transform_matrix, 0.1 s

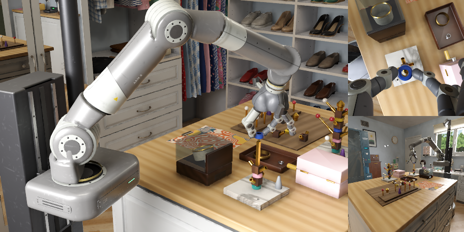R 405 505 234, -29 22 -93, 63 77 -1, 27, tips 0 -28 176, 30 108 169, 0 22 178, -30 108 169. Base. Camera 855 -916 823, -45 83 -34, 88 47 -2
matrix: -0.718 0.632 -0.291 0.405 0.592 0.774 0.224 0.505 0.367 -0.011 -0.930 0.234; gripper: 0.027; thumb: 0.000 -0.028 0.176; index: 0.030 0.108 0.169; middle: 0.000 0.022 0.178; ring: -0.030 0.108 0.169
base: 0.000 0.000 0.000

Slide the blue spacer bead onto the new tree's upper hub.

matrix: -0.718 0.633 -0.290 0.405 0.593 0.774 0.222 0.505 0.365 -0.013 -0.931 0.224; gripper: 0.012; thumb: 0.000 -0.025 0.175; index: 0.030 0.108 0.170; middle: 0.000 0.018 0.176; ring: -0.030 0.109 0.169
